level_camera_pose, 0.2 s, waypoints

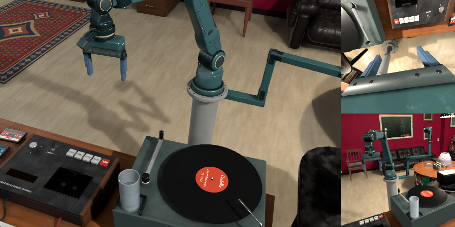R -170 521 827, 0 100 0, -97 0 23, 96. Camera 925, 3 63 78, 100 -5 0
R458630457500600500403500523096

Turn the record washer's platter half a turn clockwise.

R469631450500600500400500506088
